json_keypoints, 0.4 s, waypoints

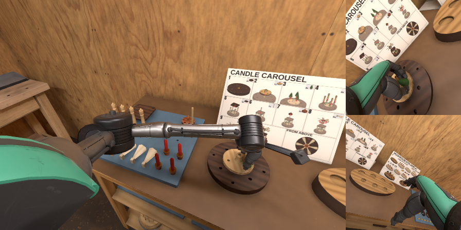R 382 -415 332, 25 0 -97, 97 0 25, 96, tips 15 -12 123, 21 106 124, 4 106 125, -13 107 122, -28 104 102. L 512 67 60, -6 3 -100, -100 4 6, 20, tips 14 -30 123, 23 -64 125, 6 -66 125, -10 -43 56, -22 -42 51. Base. Head 36 32. Camera 108 53 509, 64 50 -58, 59 -80 -5
{"right": {"points": [351.3, -414.8, 448.3, 325.6, -415.4, 317.5, 437.8, -415.0, 346.9], "thumb": [15.0, -12.0, 123.1], "index": [21.1, 105.6, 124.2], "middle": [4.0, 106.2, 125.3], "ring": [-12.5, 106.7, 121.6], "little": [-28.1, 104.4, 102.2]}, "left": {"points": [519.1, 63.4, 179.9, 492.1, 68.0, 61.4, 531.7, 66.5, 58.9], "thumb": [14.3, -30.0, 123.5], "index": [23.4, -64.1, 124.9], "middle": [5.9, -65.5, 124.6], "ring": [-10.4, -42.8, 55.8], "little": [-22.0, -41.7, 50.6]}, "base": [0.0, 0.0, 0.000], "head": [0.636, 0.557]}

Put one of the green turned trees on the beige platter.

{"right": {"points": [351.5, -414.8, 448.2, 325.8, -415.3, 317.4, 438.0, -415.0, 346.8]}, "left": {"points": [518.9, 63.7, 178.3, 499.4, 68.0, 59.4, 524.1, 67.1, 57.9], "thumb": [14.8, -36.0, 122.5], "index": [23.4, -60.6, 124.4], "middle": [5.9, -62.0, 124.1], "ring": [-10.6, -43.1, 55.8], "little": [-21.6, -41.7, 50.5]}, "base": [-0.1, 0.0, 0.000]}
